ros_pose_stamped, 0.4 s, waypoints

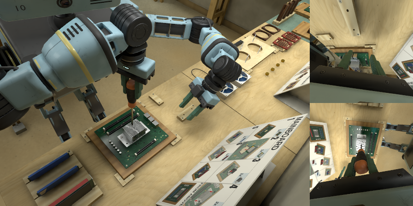R 428 28 260, 0 2 -100, -94 -33 -1, 29. L 501 226 93, -19 -50 -85, 94 -35 0, 53. Base. Camera 779 -249 721, -45 49 -75, 66 74 8
right_pose: {position: {x: 0.4279, y: 0.0278, z: 0.2601}, orientation: {x: -0.816, y: 0.578, z: 0.006, w: 0.008}}
right_gripper: {position: 0.0289}
left_pose: {position: {x: 0.5013, y: 0.2258, z: 0.0928}, orientation: {x: 0.791, y: 0.546, z: -0.228, w: 0.158}}
left_gripper: {position: 0.0525}
base: {forward: 0.0000, left: 0.0000, turn_left: 0.000}

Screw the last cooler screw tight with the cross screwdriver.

right_pose: {position: {x: 0.4240, y: 0.0134, z: 0.2591}, orientation: {x: -0.892, y: 0.452, z: 0.007, w: 0.007}}
right_gripper: {position: 0.0000}
left_pose: {position: {x: 0.5010, y: 0.2259, z: 0.0932}, orientation: {x: 0.791, y: 0.546, z: -0.228, w: 0.158}}
base: {forward: 0.0001, left: 0.0000, turn_left: 0.000}
